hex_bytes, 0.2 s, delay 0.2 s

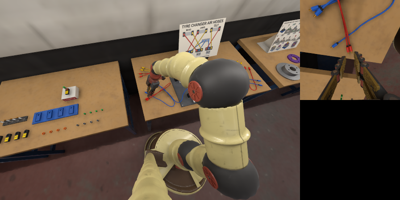R -5 732 404, -19 98 -6, 43 3 -90, 25. Base. Camera 864, 0 91 42, 100 0 0

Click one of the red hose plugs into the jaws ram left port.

7FE80681C7F57ED806D03800800800
